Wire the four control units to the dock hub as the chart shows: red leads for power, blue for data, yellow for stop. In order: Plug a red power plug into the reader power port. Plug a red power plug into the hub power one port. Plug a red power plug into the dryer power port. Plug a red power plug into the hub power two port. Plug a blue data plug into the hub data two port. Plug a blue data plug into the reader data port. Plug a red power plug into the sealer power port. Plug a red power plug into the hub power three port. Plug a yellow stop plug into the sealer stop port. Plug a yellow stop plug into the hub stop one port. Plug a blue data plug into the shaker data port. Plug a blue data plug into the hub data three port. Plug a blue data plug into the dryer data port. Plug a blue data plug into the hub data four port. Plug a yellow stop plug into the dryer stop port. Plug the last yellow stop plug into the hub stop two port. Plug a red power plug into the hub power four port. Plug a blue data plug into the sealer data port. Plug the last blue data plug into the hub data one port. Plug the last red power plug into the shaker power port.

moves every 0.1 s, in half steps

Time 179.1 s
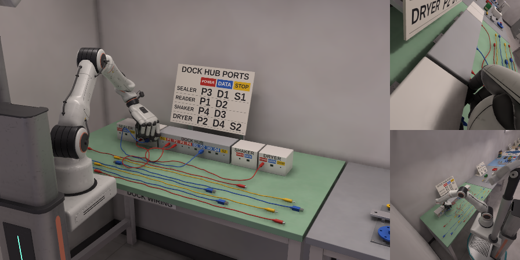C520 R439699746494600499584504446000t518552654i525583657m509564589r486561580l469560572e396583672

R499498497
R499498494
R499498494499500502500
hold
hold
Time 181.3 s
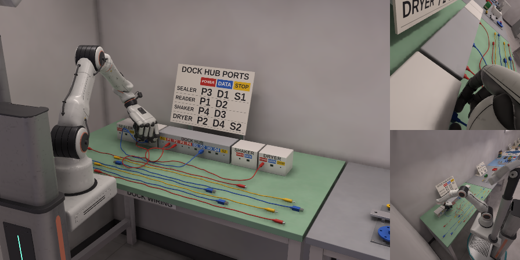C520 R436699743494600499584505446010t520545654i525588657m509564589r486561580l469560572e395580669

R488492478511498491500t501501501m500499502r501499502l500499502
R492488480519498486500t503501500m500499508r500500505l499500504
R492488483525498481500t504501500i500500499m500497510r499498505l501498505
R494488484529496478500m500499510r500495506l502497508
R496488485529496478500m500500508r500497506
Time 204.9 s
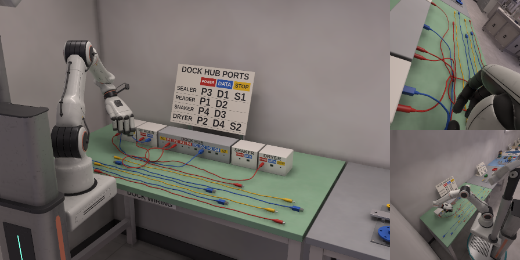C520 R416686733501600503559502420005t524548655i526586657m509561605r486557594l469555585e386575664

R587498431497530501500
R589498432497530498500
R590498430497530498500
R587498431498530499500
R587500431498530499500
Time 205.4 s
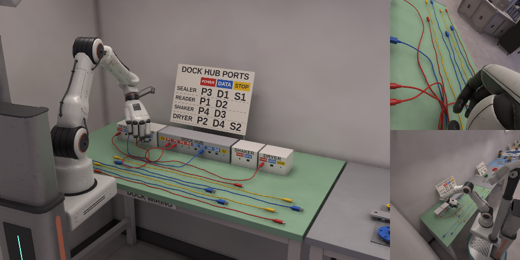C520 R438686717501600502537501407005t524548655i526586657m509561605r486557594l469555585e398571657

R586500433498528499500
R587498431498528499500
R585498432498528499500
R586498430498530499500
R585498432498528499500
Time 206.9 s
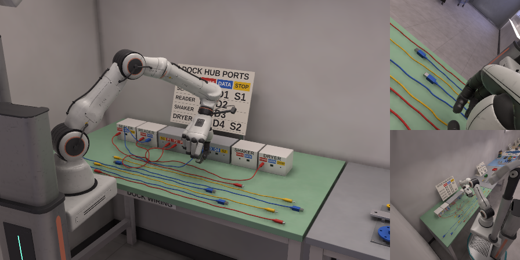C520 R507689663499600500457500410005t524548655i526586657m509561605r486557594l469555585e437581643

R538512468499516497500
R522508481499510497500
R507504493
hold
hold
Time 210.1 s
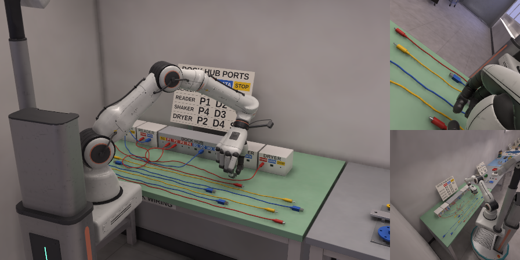C520 R540697643498600495451495413005t524548655i526586657m509561605r486557594l469555585e472589629

R509542494492498504500
R509538494493500503500
R505532496494500501500
R501524498
R498518499
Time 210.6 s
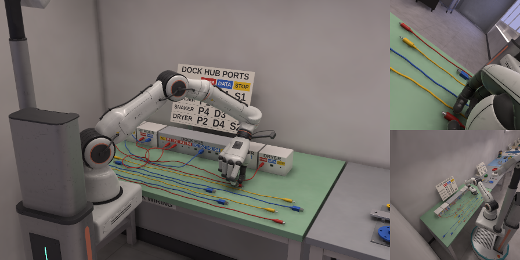C520 R541706642495599490452489413005t524548655i526586657m509561605r486557594l469555585e477599632

R498512499
R498506499
R498502499
Rt501499501
hold
hold
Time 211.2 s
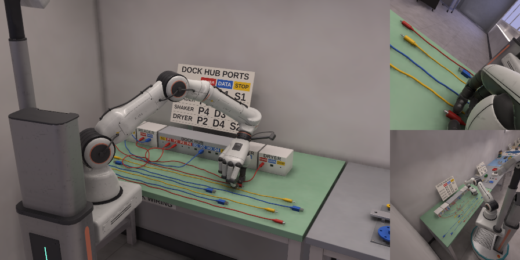C520 R541708642495599491452490413004t524548654i526586657m509561605r486557594l469555585e478599632

Rt501504501i500495500
hold
Ri500495500
Rt500499500i501494500
Rt500503498i501494497r500501499
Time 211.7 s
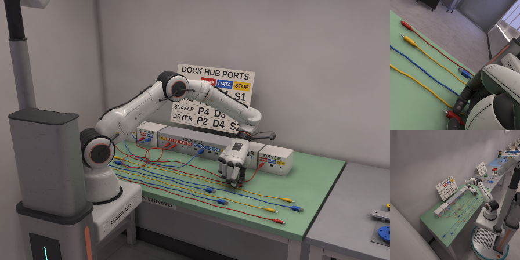C520 R541708642495599491452490413000t525551655i526582658m509561605r486557594l469555585e478599632

Rt502513494i503486492m500500496r500501497l501501497
R498502499t503523488i504479486r500500496l501501496
Rt503524487i504478486m500500495r500500496
Rt503523488m500500495r500500496l501501496
Rr500500496
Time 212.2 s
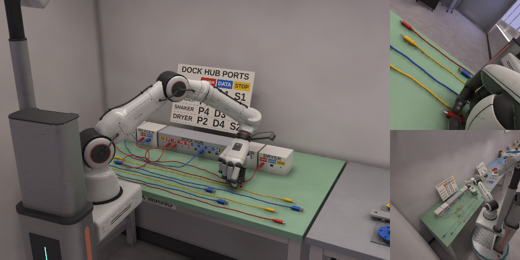C520 R541708642495599491452489413000t524554653i527579656m509562598r486557588l470557579e478599632

Rm500500496r499501496l501501497
Ri504477486m500500496r499501496l500501497
hold
R498498499m500500496r500501496l500501497
R496494499
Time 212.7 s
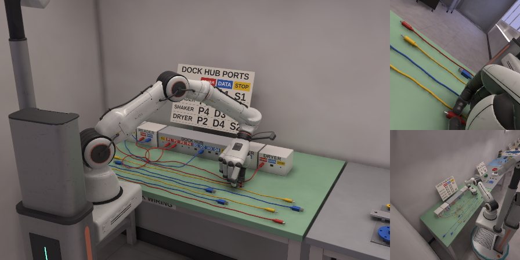C520 R542708642495599491452489413000t524554654i526579656m509562593r486558583l469559575e478599632

R496486499501498498500t504523487m500501497r500501497l500501497
R493472503501492498500m500502498r500502498
R488458507501484498500
R483446510499476497500
R479438513499470494500
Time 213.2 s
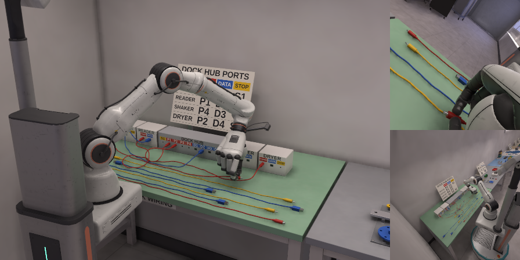C520 R539698644499600491464491407000t524554654i526579657m509564589r486560579l469560572e472591632

R477434513499464494500
R471442519499462494500
R463452526499462494500
R454468532501464496500
R447480539501464496500
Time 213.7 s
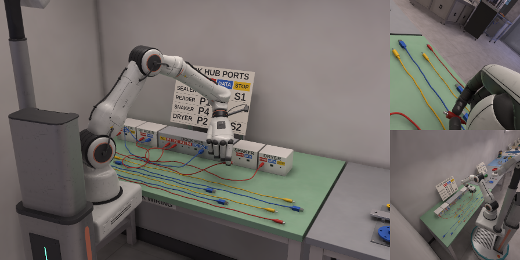C520 R530686651507599493499493400000t524554654i526579657m509564589r486560579l469560572e455575630

R439490544501462496500
R437496547501464496500
R434498547503464495500
R438498545505464496500
R438498545505462496500
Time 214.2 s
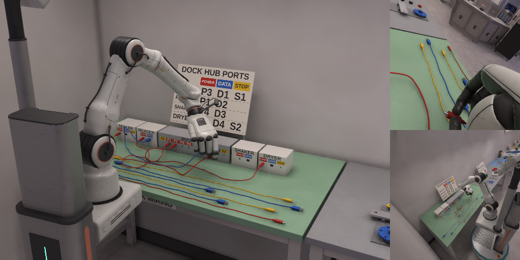C520 R514685664514599498533494406000t524554654i526579657m509564589r486560579l469560572e439567628

R437498547504462498500
R433498549504464498500
R428498553507466497500
R425498558507468497500
R421498560507470497500
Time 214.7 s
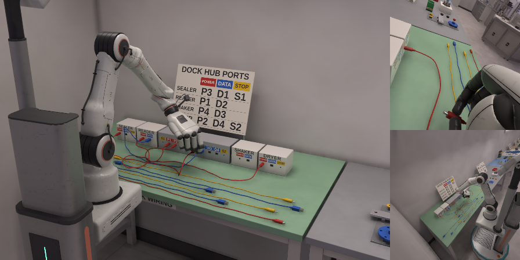C520 R497685678517598506559495420000t524554654i526579657m509564589r486560579l469560572e427562624

R420500562508470498500
R420504562510472499500
R424512560510472499500
R431524552508472498500
R445532542507474500500
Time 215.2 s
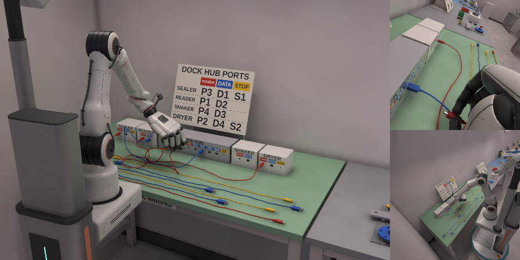C520 R476688695517597517578497438000t524554654i526579657m509564589r486560579l469560572e419561624

R455538535509476501500
R466534525508480503500
R478524514506486502500
R490512508504492501500
hold
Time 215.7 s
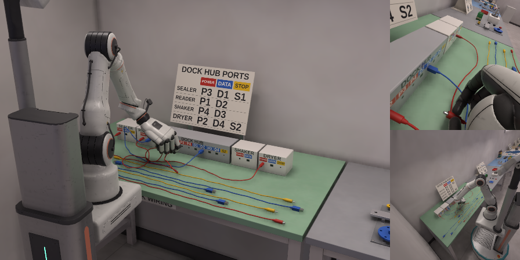C520 R468696702514596524587499451000t524554654i526579657m509564589r486560579l469560572e417562627

hold
hold
hold
hold
R504500498
hold
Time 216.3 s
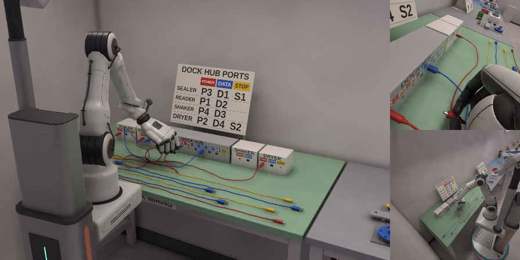C520 R468696702514596524587500451000t524554654i526579657m509564589r486560579l469560572e417562627

hold
hold
R504500505497500505500
R510502514495502511500
R520506528492506519500
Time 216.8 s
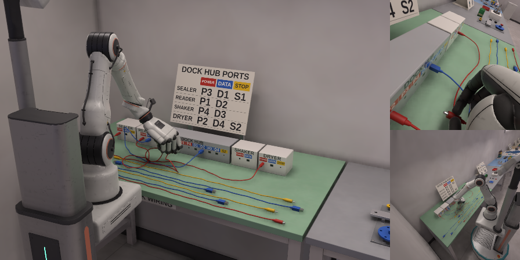C520 R469697704509597522586503450000t524554654i526579657m509564589r486560579l469560572e418562629

R526508539489508524500
R529510546488508528500
R530510545489506527500
R526506537494502520500
R519504529498502511500
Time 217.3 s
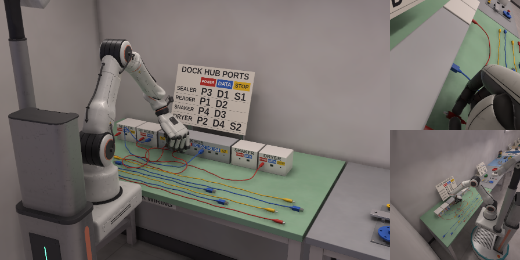C520 R475699715488599512581516444000t524554654i526579657m509564589r486560579l469560572e427570641

R514500522499500504500
R510498517502500501500
R510498514
R508498513
R507498512
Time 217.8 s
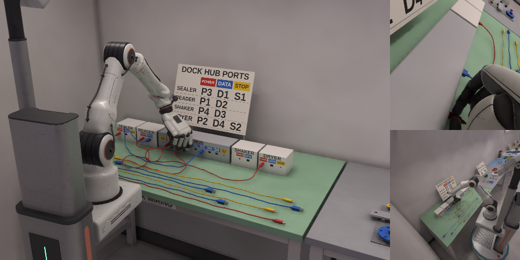C520 R478699720487598512581517444000t524554654i526579657m509564589r486560579l469560572e429573645

R507498512
R507498512501504498500
R508498513501506498500
R507498514502506501500
R508498517502504501500
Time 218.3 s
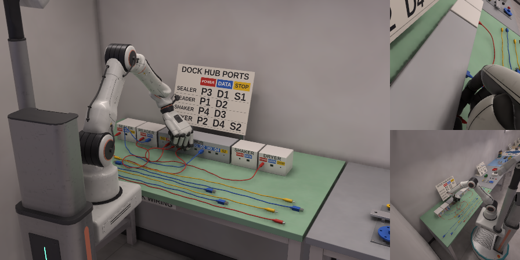C520 R479699722488598513579517441000t522554653i526580657m509564589r486560579l469560572e430576647

R509498516500504500500
R507496514501502498500
R505498511
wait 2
R504498505
R502498501
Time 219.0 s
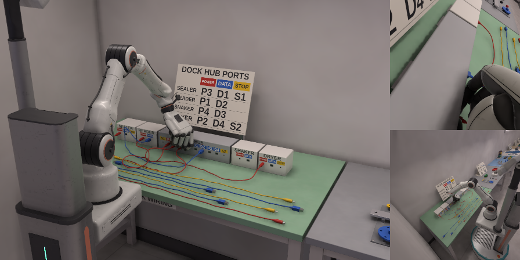C520 R480699723489598513577517439000t521554653i526579657m509564589r486560579l469560572e430576648

R499498497
R499498494
R499500494
hold
hold
Rt502512494i502487493
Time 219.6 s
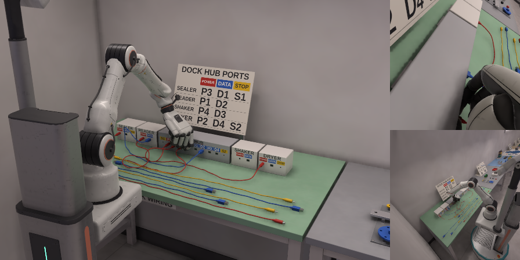C520 R480699723489598513578517440000t523554654i526579657m509564589r486560579l469560572e430576647

Rt499500500i500499500
Rt500499500i500501500
Rt500499500i500502500
Rt500499500i500502500
Rt500498500i500502500
Rt501495500i499505499m500499506r500500504l501498504
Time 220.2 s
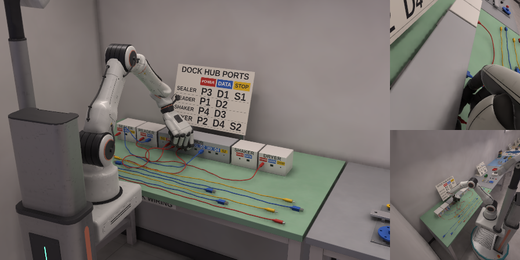C520 R480700723488598513578517439001t523551654i526583657m509564590r486560580l469559572e430576647

Rt501494500m500498510r500498505l500498504
Rt502494501i500502500m500498511r500498510l501497508
Rm500500508l500499505
R497498498t502496502m500499504r499500505l500500504
R494498494m499500503r499500503l500500502
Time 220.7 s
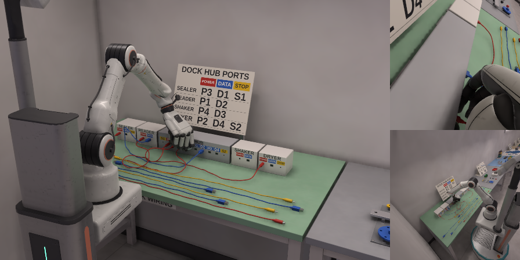C520 R479699722488598514578518439007t525545654i526586657m509561603r486558590l469557581e430575647

R491498489m499501503r500500503l501500502
R488498482t500499502l501500502
R481490475t499499501r500499502l501500502
R473478465t499500501l500499502
R466464460t499501500
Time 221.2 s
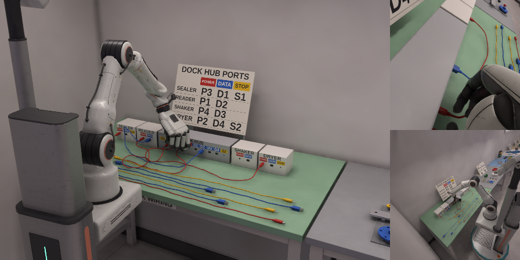C520 R474696716489598514578518440009t525544656i526586657m508562605r486557594l469556584e427571642

R459452460t499503499
R452452468497496501500l501500500
R448462477497488501500
R447476486496478499500t500501500
R448486494496470499500
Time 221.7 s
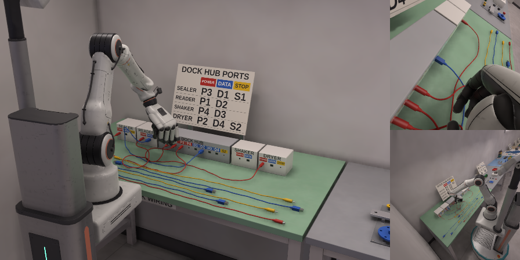C520 R462687710488599512583516446006t524547655i526586657m508562605r486557594l470556584e420563630

R450494500497464498500
R452498499497462498500
R451498498498462499500
R453498498499462497500
R452498499499462497500
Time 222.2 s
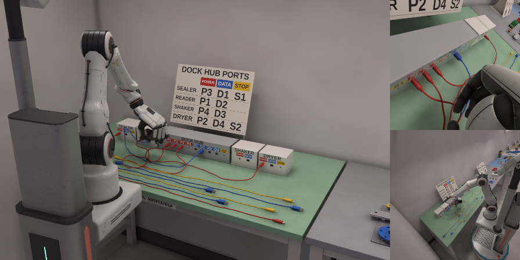C520 R447687709489599504598512482006t525547655i526586657m508562605r486557594l470556584e414560624

R452498499499462497500
R452498499499462497500
R452498496499464497500
R452498496499462497500
R453498498501462498500
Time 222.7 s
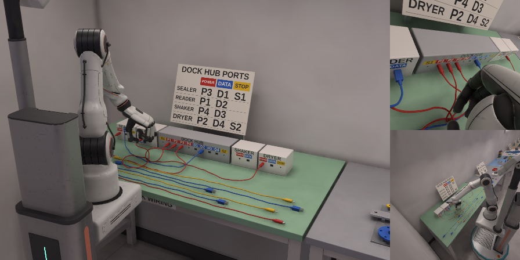C520 R434686709492600499598508517006t525547655i526586657m508562605r486557594l470556584e411558617

R453500498501462498500
R453500498502462497500
R456504497502462497500
R459510497501462498500
R465516498501462498500
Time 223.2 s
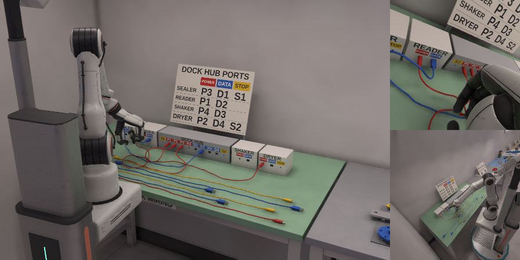C520 R422688709496600498586504551006t525547655i526586657m508562605r486557594l470556584e409556611

R469520499503462499500
R471524497503462499500
R471524497504462498500
R472522498504464498500
R475520498503468499500
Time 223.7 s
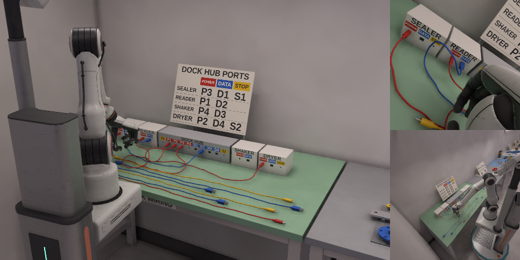C520 R415694709500600499565501576006t525547655i526586657m508562605r486557594l470556584e409556609

R481516497503474499500
R488510497503482499500
R495506497502490501500
R498502499
R501500498502500501500
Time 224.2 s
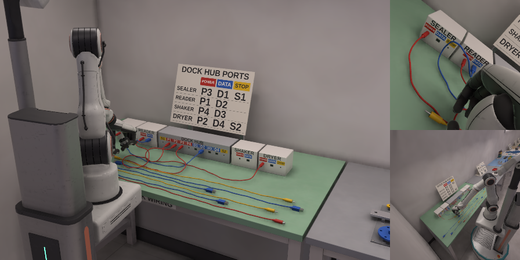C520 R411697709500600500552500585006t525547655i526586657m508562605r486557594l470556584e409556610

hold
hold
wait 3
R502498501
hold
hold
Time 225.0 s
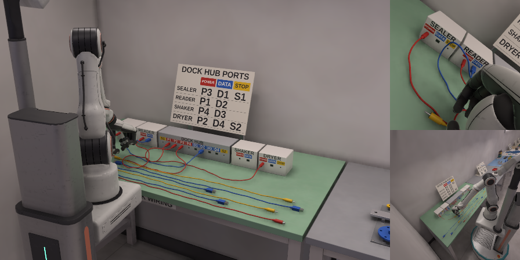C520 R411697709500600500552500585006t525547655i526586657m508562605r486557594l470556584e409556610

hold
R498504499503500499500
R493510503504500498500
R487520505508500496500
R483526508512500493500
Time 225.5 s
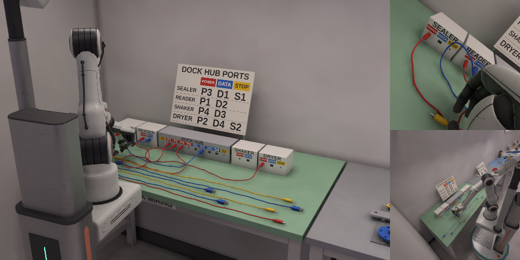C520 R410700710502600503553496585006t525547655i526586657m508562605r486557594l470556584e408557613

R484530506511498495500
R487528505508498496500
R493524503
R498518499503500499500
R501512498
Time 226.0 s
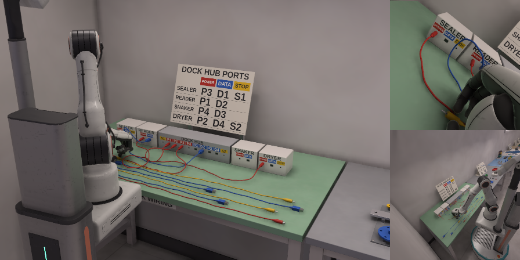C520 R407707712506599509552489585006t525547655i526586657m508562605r486557594l470556584e404559621

R501508498
hold
Ri499500500
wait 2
Rt500504500i500495500
hold
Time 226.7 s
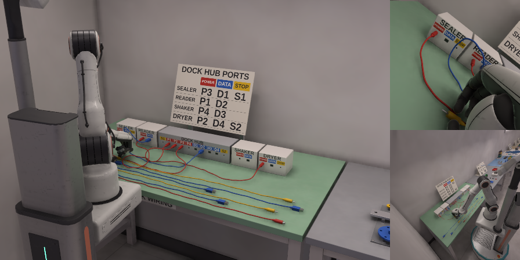C520 R407708712505599510552489585004t524548654i525585656m508562605r486557594l470556584e404560622

Rt500504500
Rt500503500i500500501
Rt500503500i500501500
Rt501502498i501496498m500500499r500500499
Rt501511494i502486494m500500496r500500496l500500497
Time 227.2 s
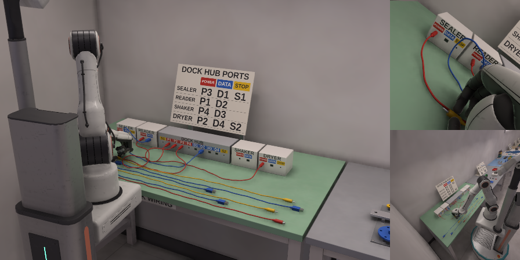C520 R407708712506599510552489585000t525553654i526582656m509562605r486557594l470556584e404560622

Rt503519489i504478488m500500495l501500496
Rt503521489i505478488m500500495r500500496l501501496
Rt503521489m500500496r500500496l501501496
Ri504479488m500500496r500500496
Rt503522488i504478487m500500496r500501496l500501497
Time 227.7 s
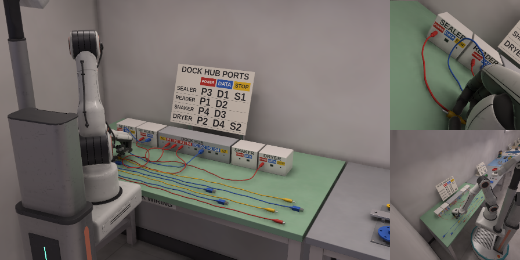C520 R407708712506599510552489585000t524554653i526580656m509562597r486557587l470557578e404560622

Ri505478487m500500496r500501496l500501497
R499500497m500500496r500501496l500501497
R499496497m500500496r500501496l500501497
R502484497t504522488m500501496l500501497
R502470497r499502498l500501498
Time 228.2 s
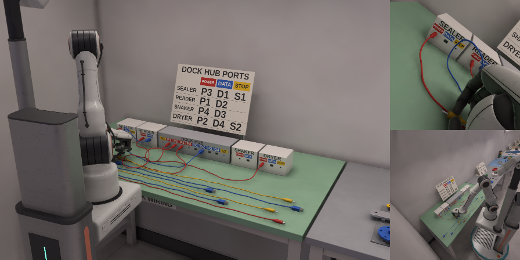C520 R407705712506599509552489585000t524554653i526580656m509563590r486558581l469559573e404559621

R501458498
R501450498
R501452498t504523488m500501499r500502499
R501464498
R503480499
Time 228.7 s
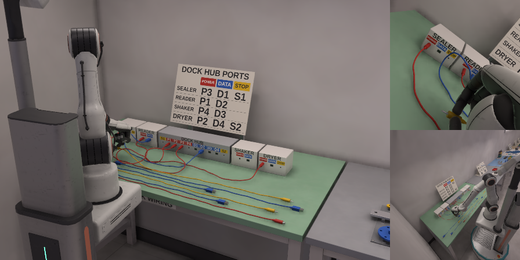C520 R407695712505599510552489585000t523555654i526580656m509564589r486561580l469559572e407556610

R502492501
hold
hold
hold
R502496501500504500500
R499494504501510503500
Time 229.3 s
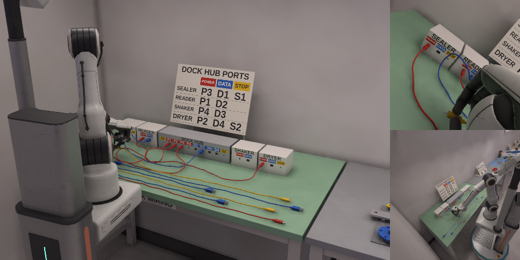C520 R407694712506599509553489584000t523555654i526580656m509564589r486561580l469559572e407556609

R499492512501518503500
R499490516501524503500
R498488521501528506500
R500488522501532506500
R499488523501536506500
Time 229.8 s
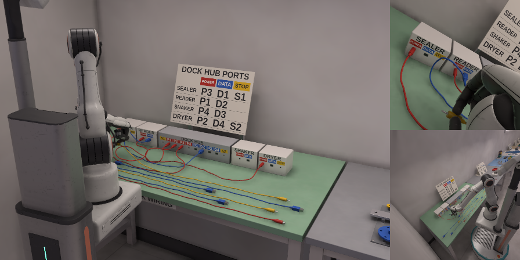C520 R406691717503600509571491570000t523555654i526580656m509564589r486561580l469559572e405557614

R498490525503536507500
R497492527504534505500
R497496529504534505500
R495500528504534505500
R497500527504534505500
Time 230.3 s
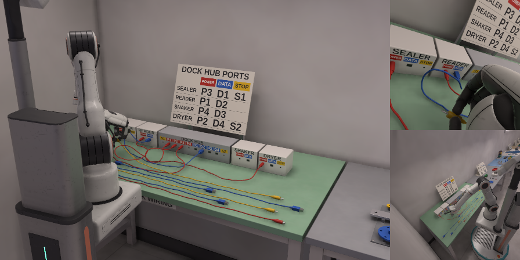C520 R405690725501599512591494542000t523555654i526580656m509564589r486561580l469559572e401561624

R498502525505534503500
R499504523505534503500
R497508519505534503500
R497508519505536503500
R498510518505536503500
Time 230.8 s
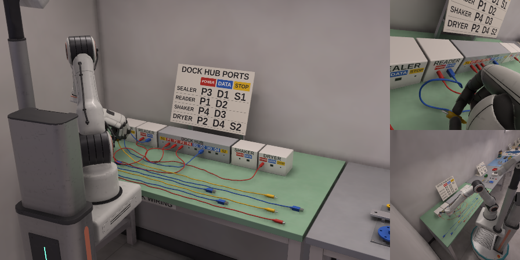C520 R404692731502599516599496513000t523555654i526580656m509564589r486561580l469559572e397567636

R498510518505534503500
R498510518506534502500
R498508518506532502500
R497508515506530502500
R498506513506528502500
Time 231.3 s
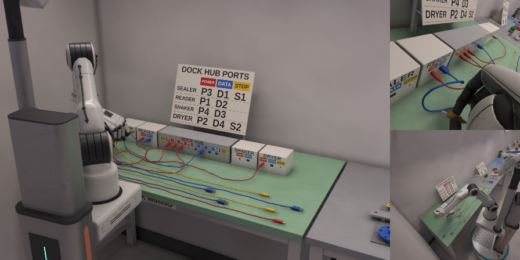C520 R403695737506598520597499477000t523555654i526580656m509564589r486561580l469559572e393575646

R499504509504520501500
R499502504502512501500
R500500500502504501500
hold
hold
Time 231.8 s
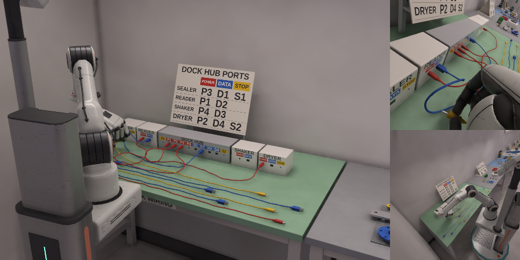C520 R403696738507597521594500467000t523555654i526580656m509564589r486561580l469559572e392577649

hold
R501498498
R503498499499504502500
R506500502496508502500
R511502505493514503500
R516506508489522505500
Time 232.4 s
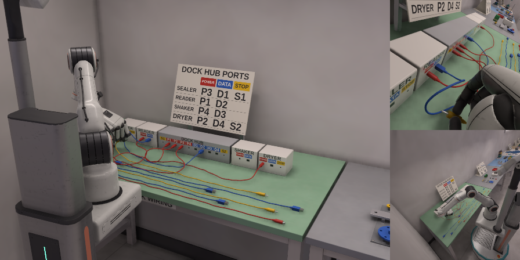C520 R404696739507598519593500463000t523555654i526580656m509564589r486561580l469559572e393580651

R520508513487524505500
R522508515487524508500
R522506517491518506500i505477485
R522502522495512504500
R517500526
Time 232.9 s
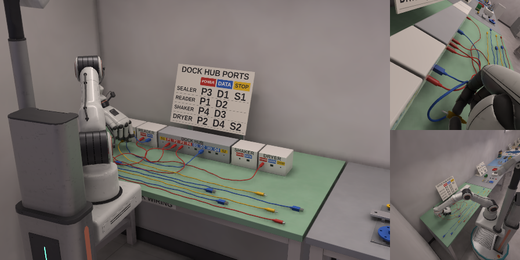C520 R409698744505600507583500445000t523555654i526580656m509564589r486561580l469559572e396590662

R517498528
R514500526
R508502524
R502502523
R500502522
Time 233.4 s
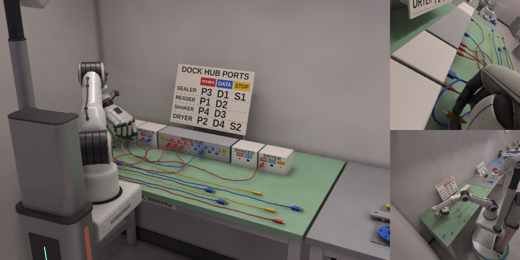C520 R412699751505600507583500444000t524555654i526580656m509564589r486561580l469559572e397596666

R501502520
R504500515
R505498513
R507498512
R508500510
